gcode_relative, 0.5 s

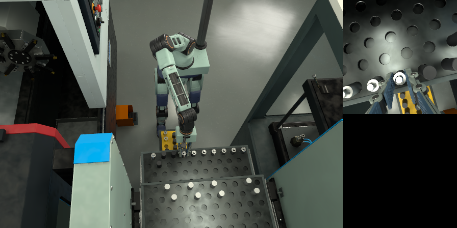R 646 -86 310, 26 -2 -96, -5 -100 1, 24. Base. Camera 1144 -276 1723, -46 10 -88, 13 99 4

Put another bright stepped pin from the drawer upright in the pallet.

G91 G1 X-0.8 Y0.8 Z26.3 A0.0 B0.0 C0.0 S13.9
